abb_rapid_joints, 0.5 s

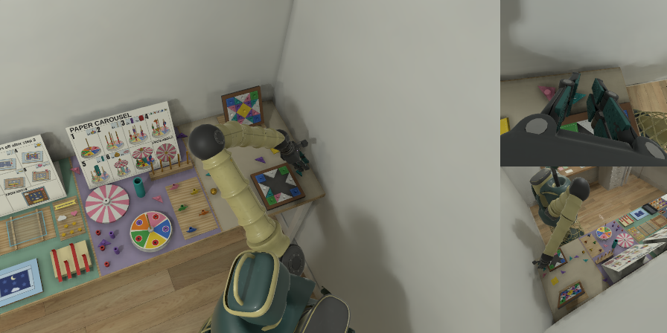R joints 133 6 -71 128 11 -27 77, 199 -728 879, -53 -28 -80, -48 88 1, 24. Torso joints 480. Base. Camera 63 311 2452, 18 -49 -85, -87 -49 10
MoveAbsJ [132.7,6.3,-71.0,127.6,11.5,-26.8,77.4], vmax, fine, tool0;
g_MoveTo 24.4;
Set_torso [480.3];
Set_base [0.0,0.0,0.0];

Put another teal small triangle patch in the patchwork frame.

MoveAbsJ [131.0,8.1,-69.2,127.7,11.2,-21.9,76.7], vmax, fine, tool0;
Set_base [0.2,0.0,0.0];
